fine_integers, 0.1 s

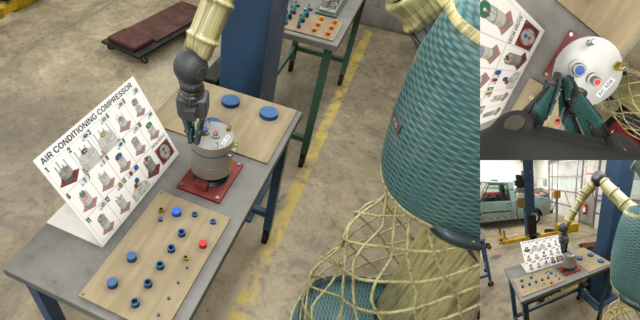R 676 -163 194, -3 -6 -100, -100 8 3, 8. Camera 567 762 991, -2 -72 -69, -100 -4 7
67638,-16258,19355,20838,-22604,400,803

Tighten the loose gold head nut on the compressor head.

67586,-16164,19529,25130,-17626,89,2303
